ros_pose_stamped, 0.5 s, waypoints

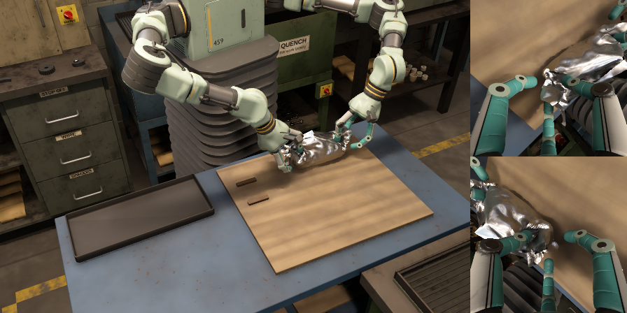R 473 -50 61, 9 46 -88, -17 -87 -47, 57, tips 0 -37 147, 31 18 147, -31 18 147. L 509 139 61, -9 -46 -88, -17 -87 47, 44, tips 0 31 147, 25 -15 147, -26 -15 147. Camera 1253 -711 921, -65 40 -64, 55 83 -4
right_pose: {position: {x: 0.4730, y: -0.0505, z: 0.0610}, orientation: {x: -0.965, y: 0.092, z: -0.023, w: 0.243}}
right_gripper: {position: 0.0571}
right_thumb: {thumb_x: 0.0000, thumb_y: -0.0372, thumb_z: 0.1468}
right_index: {index_x: 0.0313, index_y: 0.0181, index_z: 0.1469}
right_middle: {middle_x: -0.0314, middle_y: 0.0181, middle_z: 0.1468}
left_pose: {position: {x: 0.5090, y: 0.1392, z: 0.0613}, orientation: {x: 0.966, y: -0.093, z: -0.024, w: 0.239}}
left_gripper: {position: 0.0442}
left_thumb: {thumb_x: 0.0000, thumb_y: 0.0313, thumb_z: 0.1466}
left_index: {index_x: 0.0255, index_y: -0.0147, index_z: 0.1466}
left_middle: {middle_x: -0.0256, middle_y: -0.0149, middle_z: 0.1466}

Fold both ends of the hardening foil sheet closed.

right_pose: {position: {x: 0.4683, y: -0.0700, z: 0.0860}, orientation: {x: -0.952, y: 0.090, z: -0.027, w: 0.291}}
right_gripper: {position: 0.0855}
right_thumb: {thumb_x: 0.0000, thumb_y: -0.0502, thumb_z: 0.1468}
right_index: {index_x: 0.0435, index_y: 0.0250, index_z: 0.1470}
right_middle: {middle_x: -0.0436, middle_y: 0.0250, middle_z: 0.1468}
left_pose: {position: {x: 0.5111, y: 0.1584, z: 0.0861}, orientation: {x: 0.952, y: -0.092, z: -0.028, w: 0.289}}
left_gripper: {position: 0.0743}
left_thumb: {thumb_x: 0.0000, thumb_y: 0.0449, thumb_z: 0.1465}
left_index: {index_x: 0.0387, index_y: -0.0223, index_z: 0.1466}
left_middle: {middle_x: -0.0388, middle_y: -0.0225, middle_z: 0.1466}
